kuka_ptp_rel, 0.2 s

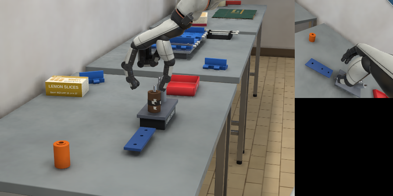R joints 4 -2 109 8 43 -38, 622 32 1010, 2 4 -100, 98 21 3, 60, tips 21 26 176, 33 108 178, 9 108 178, -14 57 93, -31 55 84. Torso joints 405. Base. Camera -4 1235 1404, 44 -84 -31, -89 -46 0

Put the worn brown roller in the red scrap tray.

PTP_REL {A1 4.24, A2 1.73, A3 -3.38, A4 0.76, A5 3.34, A6 -5.80}
GRIP(52.3)
SET_thumb({thumb_x -0.9, thumb_y -0.1, thumb_z -0.1})
SET_index({index_x 0.0, index_y -0.4, index_z -0.2})
SET_middle({middle_x 0.0, middle_y 0.3, middle_z -0.2})
SET_ring({ring_x 0.0, ring_y -0.1, ring_z 1.2})
SET_little({little_x 0.6, little_y 0.7, little_z 0.9})
